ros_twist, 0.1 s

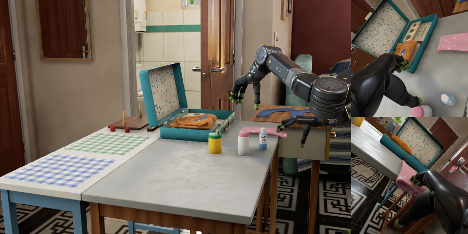R 338 -61 -13, 53 2 -85, 85 4 53, 96, tips 15 -12 123, 21 106 124, 4 106 125, -13 107 121, -28 104 102. L 486 192 179, 7 -5 -100, -77 63 -8, 82, tips 14 2 124, 22 -95 125, 4 -95 125, -13 -96 122, -28 -97 106. Base. Camera 239 1677 460, 34 -92 -22, -94 -34 -2

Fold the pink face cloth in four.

right_twist: {linear: {x: 0.033, y: 0.008, z: 0.014}, angular: {x: 0.00, y: -0.21, z: 0.04}}
right_gripper: {position: 0.092}
right_thumb: {thumb_x: 0.000, thumb_y: 0.020, thumb_z: 0.001}
right_index: {index_x: 0.002, index_y: -0.022, index_z: 0.001}
right_middle: {middle_x: 0.000, middle_y: -0.020, middle_z: 0.001}
right_ring: {ring_x: 0.000, ring_y: -0.025, ring_z: 0.000}
right_little: {little_x: 0.000, little_y: -0.022, little_z: 0.011}
left_twist: {linear: {x: 0.000, y: 0.000, z: 0.000}, angular: {x: 0.00, y: 0.00, z: 0.00}}
left_gripper: {position: 0.082}
left_thumb: {thumb_x: 0.000, thumb_y: 0.000, thumb_z: 0.000}
left_index: {index_x: 0.000, index_y: 0.000, index_z: 0.000}
left_middle: {middle_x: 0.000, middle_y: 0.000, middle_z: 0.000}
left_ring: {ring_x: 0.000, ring_y: 0.000, ring_z: 0.000}
left_little: {little_x: 0.000, little_y: 0.000, little_z: 0.000}
cmd_vel: {linear: {x: 0.000, y: 0.000}, angular: {z: 0.00}}
